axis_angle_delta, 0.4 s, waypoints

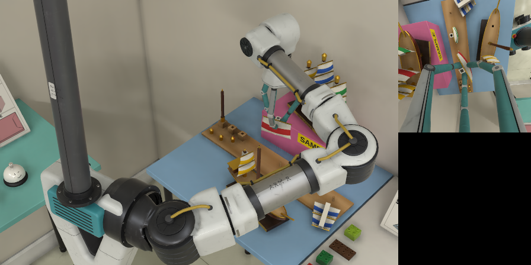R 589 -167 223, 4 -1 -100, -61 79 -3, 13, tips 0 -13 199, 11 6 199, -12 7 199. Base. Camera -501 -653 1230, 62 43 -66, 53 -84 -4

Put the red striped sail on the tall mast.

position: -6.2 -0.6 4.7; rotation: -0.05 0.00 1.00 31.1; gripper: 0.0; thumb: 0.0 0.4 -0.1; index: -0.5 -0.2 -0.2; middle: 0.5 -0.4 -0.2
base: 0.0 0.0 0.0
